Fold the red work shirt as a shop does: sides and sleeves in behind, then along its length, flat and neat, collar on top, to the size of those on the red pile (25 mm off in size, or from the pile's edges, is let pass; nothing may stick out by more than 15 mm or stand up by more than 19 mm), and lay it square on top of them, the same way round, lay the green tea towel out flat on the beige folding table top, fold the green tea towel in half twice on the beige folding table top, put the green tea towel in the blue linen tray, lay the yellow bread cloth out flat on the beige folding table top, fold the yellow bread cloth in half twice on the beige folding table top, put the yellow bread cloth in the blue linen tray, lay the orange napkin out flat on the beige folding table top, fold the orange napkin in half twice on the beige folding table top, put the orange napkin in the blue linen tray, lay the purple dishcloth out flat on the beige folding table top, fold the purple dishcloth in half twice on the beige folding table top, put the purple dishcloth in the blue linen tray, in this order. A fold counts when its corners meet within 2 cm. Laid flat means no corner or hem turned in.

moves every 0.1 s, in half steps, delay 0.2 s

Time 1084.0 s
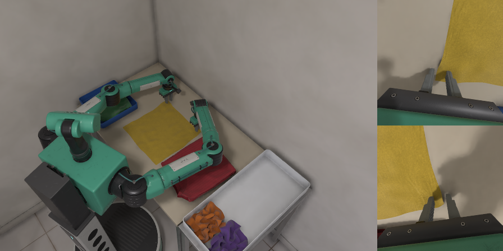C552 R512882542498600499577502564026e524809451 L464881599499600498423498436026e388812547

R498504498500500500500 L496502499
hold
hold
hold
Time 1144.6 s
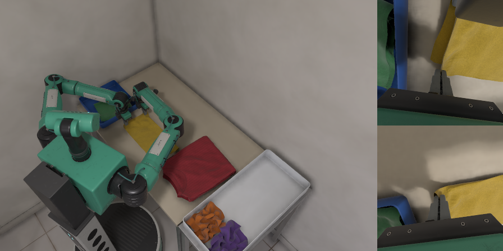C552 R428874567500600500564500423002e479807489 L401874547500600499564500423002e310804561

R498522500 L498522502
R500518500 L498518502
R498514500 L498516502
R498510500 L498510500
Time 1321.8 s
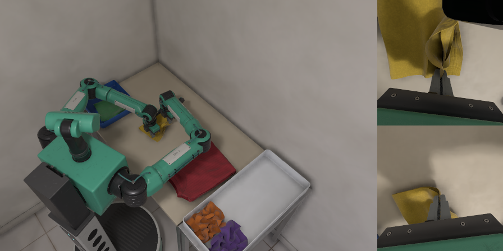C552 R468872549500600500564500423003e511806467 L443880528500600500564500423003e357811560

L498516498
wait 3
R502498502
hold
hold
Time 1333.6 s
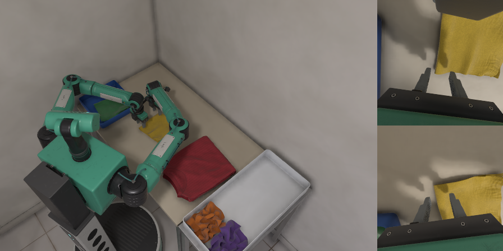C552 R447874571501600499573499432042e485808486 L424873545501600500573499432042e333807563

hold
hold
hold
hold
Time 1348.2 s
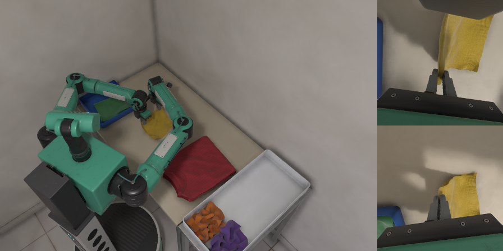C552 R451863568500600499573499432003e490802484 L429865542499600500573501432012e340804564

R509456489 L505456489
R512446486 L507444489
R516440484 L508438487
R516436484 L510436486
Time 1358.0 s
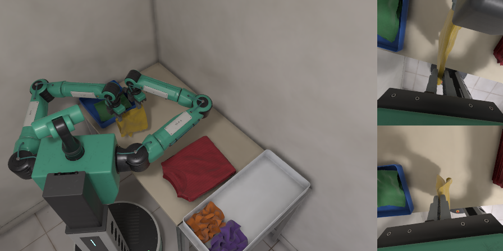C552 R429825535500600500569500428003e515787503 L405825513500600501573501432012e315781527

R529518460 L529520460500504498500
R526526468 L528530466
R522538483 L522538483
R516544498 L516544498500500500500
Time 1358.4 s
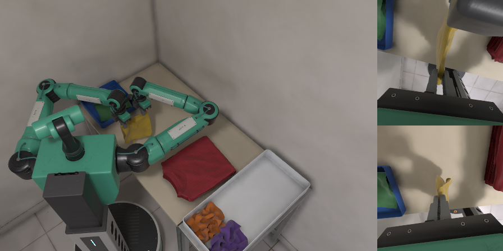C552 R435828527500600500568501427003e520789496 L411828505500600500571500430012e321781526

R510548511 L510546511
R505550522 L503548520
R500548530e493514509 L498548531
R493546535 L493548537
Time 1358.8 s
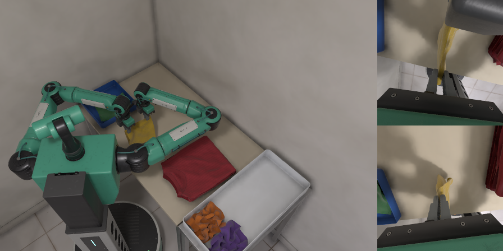C552 R439840529500600500568500427003e523794492 L415839506500600500571500430012e325787527

R487548540 L487548538
R485546540 L483546539
R481544539 L479544539
R479542539 L477542539
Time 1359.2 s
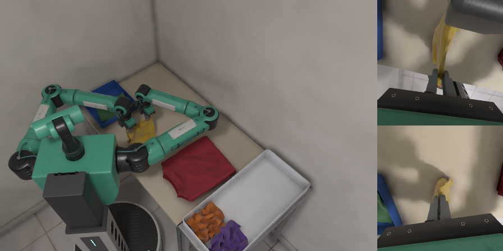C552 R437849536500600500568500427003e521797495 L414848513500600500571500430012e322792528

R477542539 L477542539
R473540540 L475542540
R471540538 L473540538
R471540538e466512535 L471540538
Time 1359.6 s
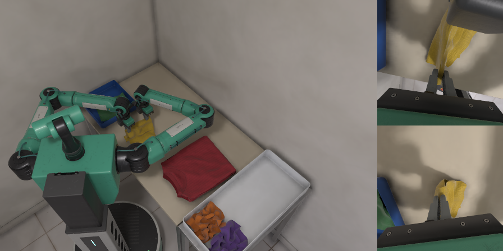C552 R433858545500600500568500427003e517800502 L409858522500600500571500430012e317797528

R469540539 L469540539
R469540539 L467540539
R469540537 L469540537
R468538535 L469538537
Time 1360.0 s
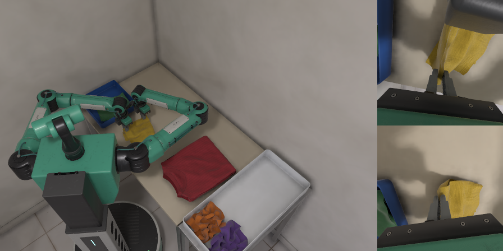C552 R427867553500600500568500427003e510803509 L403867531500600500571500430012e312802528

R470534530 L472534532
R475530526 L473530526
R480520519 L480520517
R487510512 L487512510
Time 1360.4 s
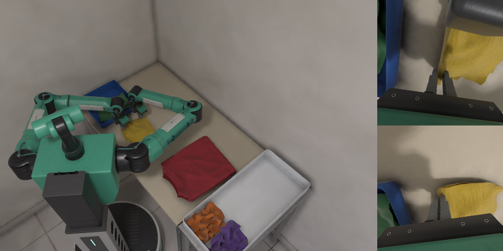C552 R421876561500600500568500427003e501809516 L397876539500600500571500430012e306807527

hold
hold
hold
hold
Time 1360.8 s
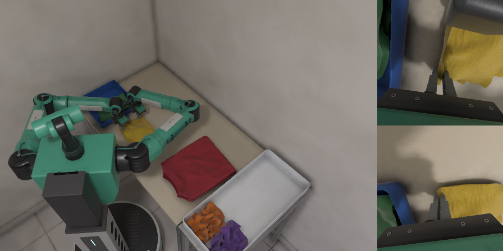C552 R419878563500600500568500427003e499809517 L395877541500600500571500430012e304807527

R498498498 L498498498
R494498499 L496498499
L494498499
hold
hold
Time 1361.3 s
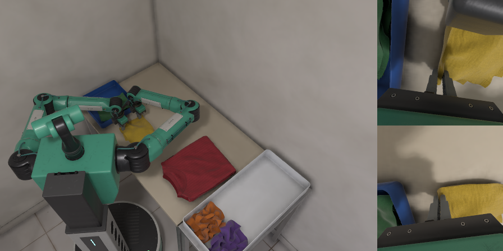C552 R419878563500600500568500427003e499810517 L395877541500600500571500430012e304807527

R497498496
hold
R499494496 L499492496
R501486496 L499484494
R503470494 L503470492
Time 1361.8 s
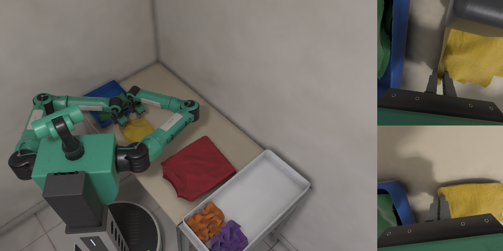C552 R419878563500600500568500427003e499810517 L395877541500600500571500430012e304807527

R505456489 L507458489
R508442487 L508444485
R512432484 L508434483
R512428482e513466492 L511428480
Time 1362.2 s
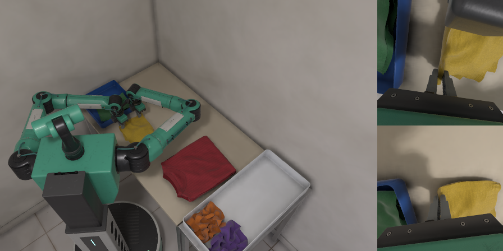C552 R420870561500600500568500427003e501806516 L396869539500600500571500430012e305803528

R513428480 L513428478
R515430478 L517432474
R517432474 L517434474
R518434469 L518434471
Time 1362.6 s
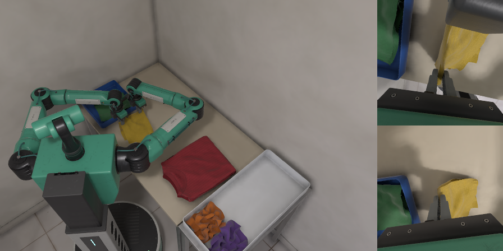C552 R423857558500600501568501427003e504801514 L399856535500600500571500430012e306797528

R518436467 L520434467
R520436467 L521436465
R522438467 L522436467
R523444463 L523444465
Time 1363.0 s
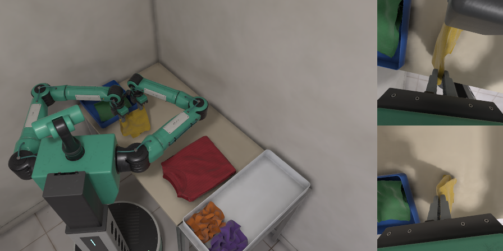C552 R427843552500600501568501427003e509796510 L403843529500600500571500430012e310790528

R527452458 L527450458
R532460453e528482466 L530460452
R533468447 L531468449
R535476443 L535476445
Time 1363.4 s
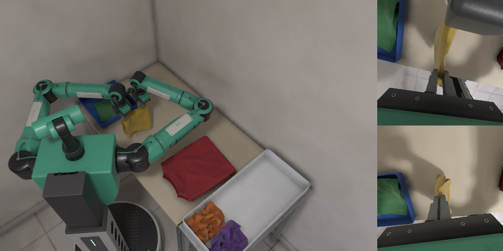C552 R432832544500600501568501427003e514792504 L409831522500600500571500430012e315783527

R536484441 L536482441
R538484440 L538484438
R540486438 L540488438
R540490438 L540494436
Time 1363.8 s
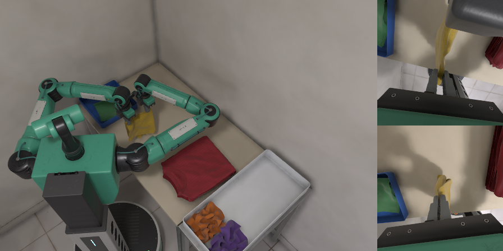C552 R441828531500600501568501427003e524790491 L418827509500600500571500430012e327778526

R538494438 L540496436
R538496438 L538498436
R538498436 L538500438
R534500441 L534500441
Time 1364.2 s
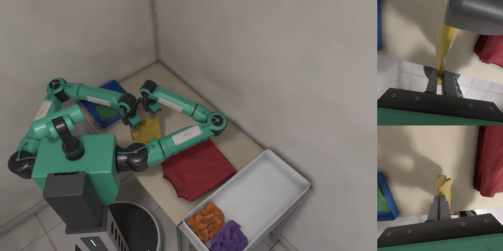C552 R449826520500600501568501427003e529791481 L426826497500600500571500430012e335777524

R531500449 L531500447
R523502463 L521500461
R513500474 L513500476
R504500485 L504500487
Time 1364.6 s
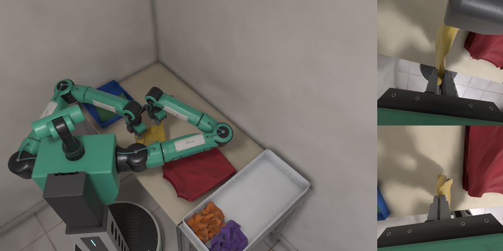C552 R457827508500600501568501427003e536794465 L433826485500600500571501430012e347776520

hold
hold
hold
hold
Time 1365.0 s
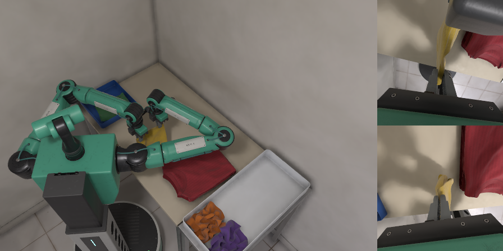C552 R458827506500600500568500427003e536794463 L434827484500600500571500430012e349776520

hold
hold
hold
hold
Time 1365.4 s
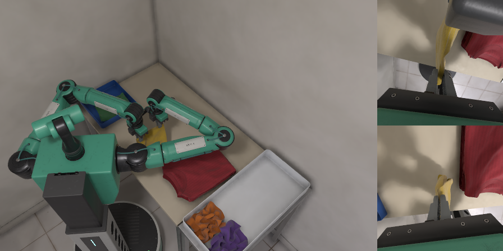C552 R458827506500600500568500427003e536794462 L434827484500600500571500430012e349776520

hold
hold
hold
hold
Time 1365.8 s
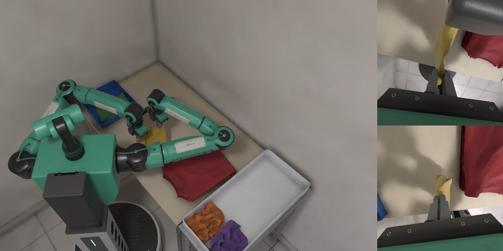C552 R458827506500600500568500427003e536794462 L434827484500600500571500430012e349776520

hold
hold
hold
hold
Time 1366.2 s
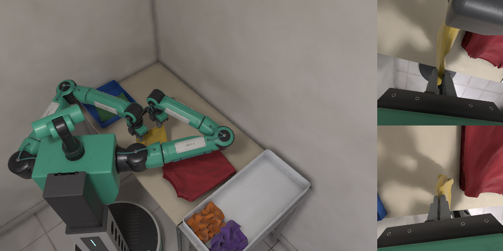C552 R458827506500600500568500427003e536794462 L434827484500600500571500430012e349776520

hold
hold
hold
R500500502 L500502502
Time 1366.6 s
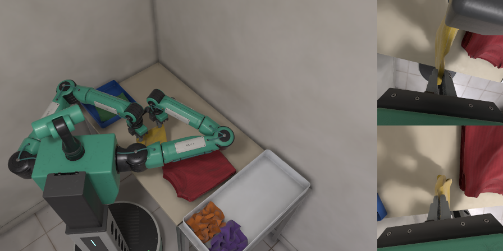C552 R458827506500600500568500427003e536794463 L434827484500600500571500430012e349776520

R501506506 L501508506
R502516514 L502516514
R503524522 L503524522
R502532528 L502532530
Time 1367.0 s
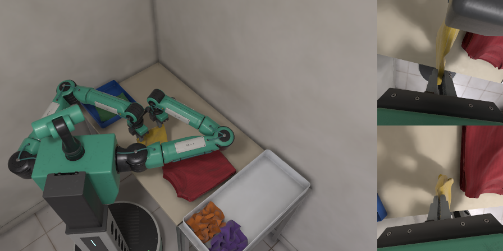C552 R458829508500600500568500427003e536794463 L435828486500600500571500430012e348777520

R502536532 L503536534
R501538534 L503536536
R501538536 L501536536
R499536536 L499536534
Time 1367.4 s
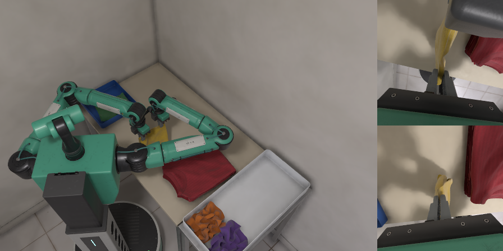C552 R459837515500600500568500427003e536796465 L436836493500600500571500430012e347781521

R495536537 L495538535
R493536535 L493538535
R491534536e492500527 L491536536e494512503
R489534536 L488536534
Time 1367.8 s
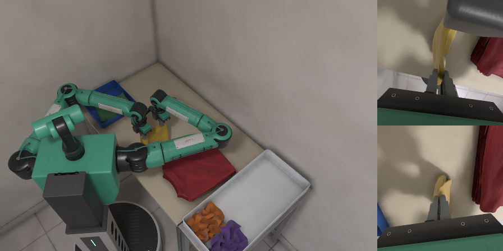C552 R459844522500600500568500427003e535797469 L436843500500600500571500430012e346785522

R486534534 L485536534
R485536534 L482534533
R485536534 L480534533
R483536535 L480534533
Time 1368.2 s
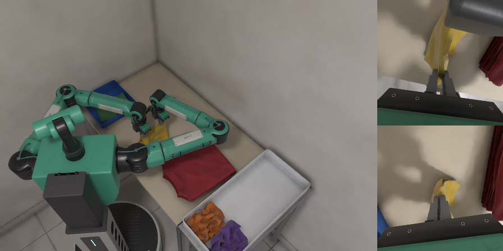C552 R457852530500600500568500427003e532798475 L433851508500600500571500430012e342788524

R481536535 L479536535
R479532535 L481534535
R479532535 L479534535
R477532535 L477532535
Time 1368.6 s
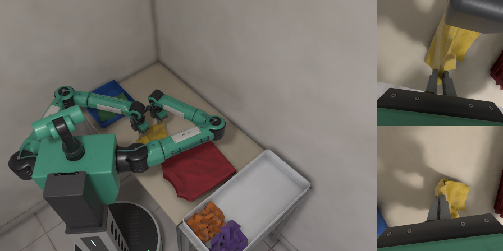C552 R453860538500600500568500427003e529800483 L430859515500600500571500430012e338792525

R476532534 L477532535
R474532532 L474534534
R474532532 L476532530
R474532532 L474532530
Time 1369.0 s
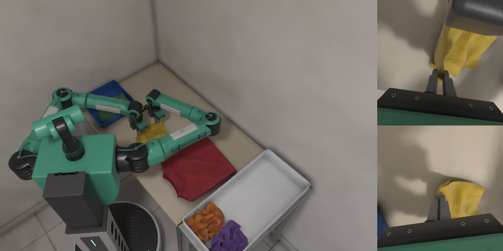C552 R449867545500600500568500427003e524803491 L425866523500600500571500430012e334796526

R474530532 L474532532
R474528528 L475528528
R477524521 L477524523
R484516514 L484516514
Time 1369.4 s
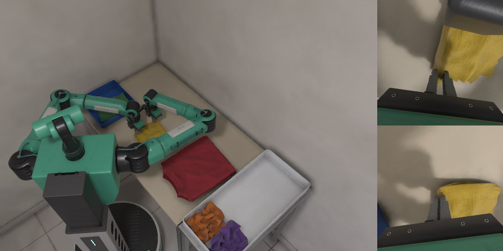C552 R443875553500600500568500427003e518806500 L420874531500600500571500430012e328801527

R491508509 L491510507
L496502503
hold
R498498498 L498498498
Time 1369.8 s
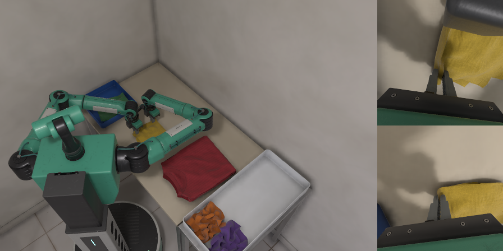C552 R441878556500600500568500427003e516808502 L417877533500600500571500430012e327802527

hold
R498498498500500500527 L498498498500500500518
R500498498
hold
hold
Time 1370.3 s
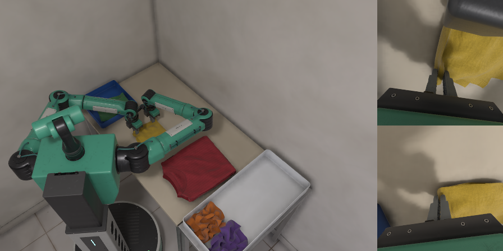C552 R441878556500600500568500427020e516808502 L417877533500600500571500430030e326802527

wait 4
R496490501 L496490501
R497482505 L492482503
R499468508e495484507 L486468504
R503456508500498500504e497484505 L482458502500496500504e482486502
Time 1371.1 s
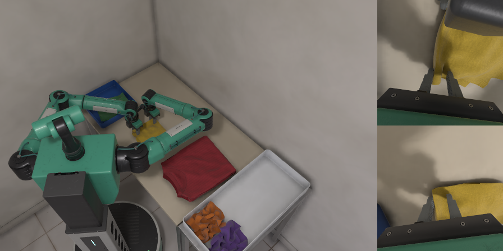C552 R441877556500600500568500427030e515807502 L417876534500600500571500430030e326801528

R515442506500488500500 L480448501500486500500
R531438502500480500500 L481444495500476500500
R540434501500474500500 L483438492500472500500
R544436498500472500500e521472475 L484440488500470500500
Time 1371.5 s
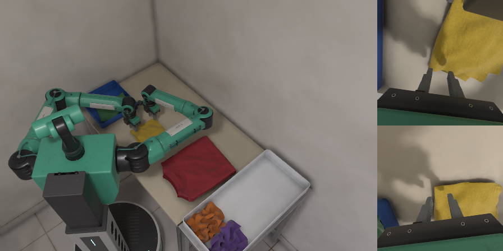C552 R443867558500600500572500431034e517803501 L414867535500600500576500434034e321797528

R546436498500474498500 L484442486500470500500
R546440496500476498500 L482446486500470500500
R540446497500476500500 L484452486500474500500
R534456497500480500500 L486462488500478500500
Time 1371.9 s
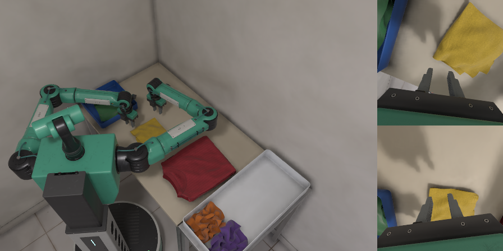C552 R451856558500600500583500444034e521799496 L411857533500600500586500450034e319791528

R524468499500488500500 L491472491500486500500
R514480498500492500500 L493482495500492500500
L496490499500496500500
hold
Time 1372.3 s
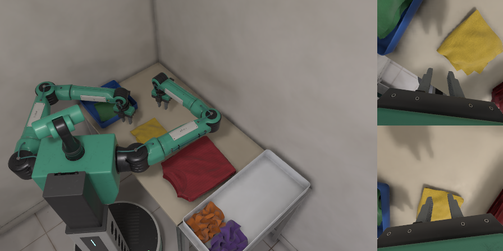C552 R459847558500600500590500456034e524796491 L409848531500600500593500464034e316786528

R498498498
hold
hold
B500500494
B500500482
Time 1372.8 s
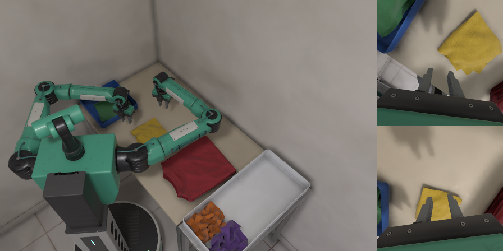C552 R460846558500600500591500458034e524796491 L408847531500600500594500466034e315786527

B499500468
B499500455
B499500444
L497498496 B499500435
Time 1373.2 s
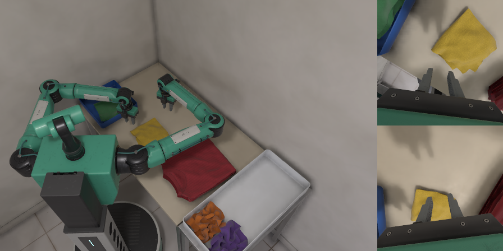C552 R469846552500600500588500452034e528796484 L416848529500600500592500460034e321786530

B499500428
B499499424
B499499421
B499500422
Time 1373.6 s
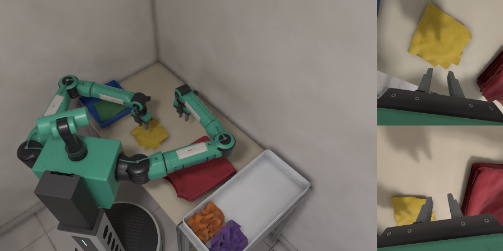C552 R494846532500600500577500436034e538796455 L437848519500600500582500443034e342786538

B499500425
B499500430
B499500438
B499500448
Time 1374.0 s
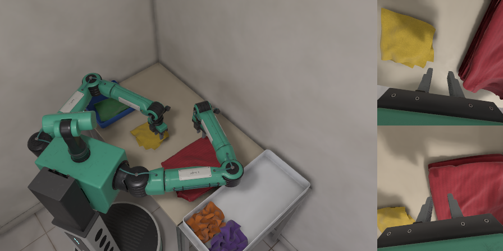C552 R519846499500600500559500419034e543796409 L460847501500600500566500425034e378786543

B499500460
B500500473
B500500486
hold
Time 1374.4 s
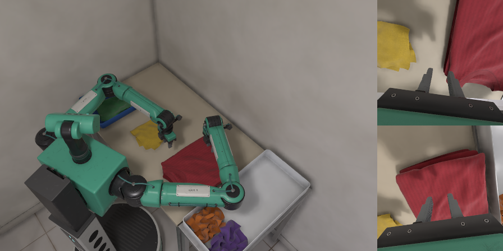C552 R528846482500600500549501413034e541796392 L470847490500600500556500417034e391786542

hold
hold
hold
R496498499500498500500 L494498501500496500500
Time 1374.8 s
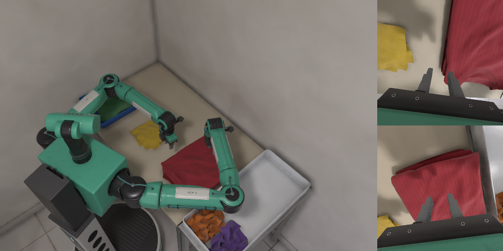C552 R529846480500600500548500412034e540796388 L471847489500600500555500417034e394786542

R494498497500494500500 L490500503500492500500
R489496495500486500500 L483500508500484500500
R487494494500480500500 L475500509500478500500
R483494492500476500500 L467502513500472500500
R481494491500474500504 L466504515500468500504
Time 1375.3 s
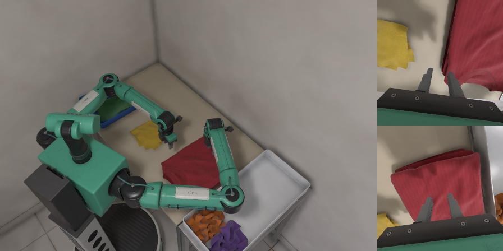C552 R527846479499600500554500416034e540796387 L469848490500600500562500422034e392786544

R481494491500470500500 L466502515500464500500
R481494491500470500497 L466502515500466500500
R481496491500472500500 L464502515500466500500
R481494491500472498500 L464502515500466500500
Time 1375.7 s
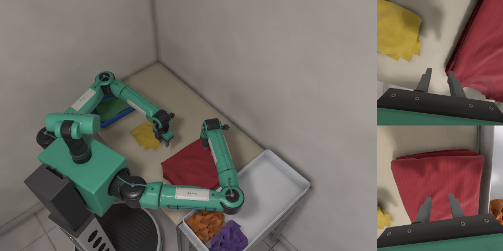C552 R525845478499600500567500426038e540796386 L463849493500600500577500436038e387785546

R481494491500470498500 L464500517500464500500
R479494491500470500500 L466502515500466500503
R479496491500472500500 L466502515500466500500
R481496491500472500500 L466502515500466500495
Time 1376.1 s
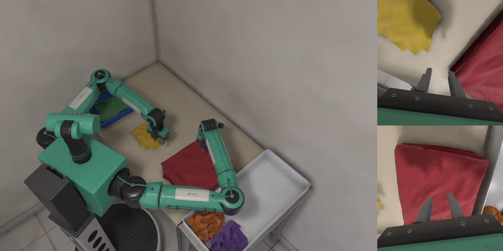C552 R521844476500600500582500442035e540796385 L456849496500600500590500457038e381785550

R481496491500472500500 L464502515500466500500
R481494491500472500500 L464502515500466500500
R478494489500470500500 L466504515500464500500
R478494489500470500500e499494496 L468506514500466500500
